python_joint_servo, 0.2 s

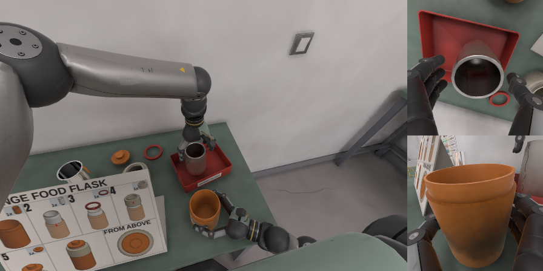R joints -43 31 -7 125 -27 15 99, 328 -77 64, 61 79 -8, 79 -61 0, 94, tips 0 -58 145, 23 53 146, 0 54 146, -23 54 146. L joints 112 -9 -120 78 -61 28 109, 523 -92 149, 0 0 -100, -34 94 0, 101, tips 0 62 145, 23 -55 147, 0 -57 147, -23 -55 147. Torso joints 731. Base. Camera 131 -22 657, 66 -17 -73, -25 -97 0
right.servo_j([-0.750, 0.533, -0.117, 2.178, -0.471, 0.263, 1.725])
right.gripper.move(0.094)
right.move_thumb(0.000, -0.058, 0.145)
right.move_index(0.023, 0.053, 0.146)
right.move_middle(0.000, 0.054, 0.146)
right.move_ring(-0.023, 0.054, 0.146)
left.servo_j([1.958, -0.165, -2.098, 1.367, -1.059, 0.490, 1.902])
left.gripper.move(0.101)
left.move_thumb(0.000, 0.062, 0.145)
left.move_index(0.023, -0.055, 0.147)
left.move_middle(0.000, -0.057, 0.147)
left.move_ring(-0.023, -0.055, 0.147)
torso.move(0.731)
base.move(0.000, 0.000, 0.000)

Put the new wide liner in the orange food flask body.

right.gripper.move(0.079)
right.move_thumb(0.000, -0.021, 0.143)
right.move_index(0.023, 0.036, 0.146)
right.move_middle(0.000, 0.034, 0.147)
right.move_ring(-0.023, 0.036, 0.146)
left.gripper.move(0.103)
left.move_thumb(0.000, 0.061, 0.145)
left.move_index(0.023, -0.059, 0.146)
left.move_middle(0.000, -0.059, 0.147)
left.move_ring(-0.023, -0.059, 0.147)
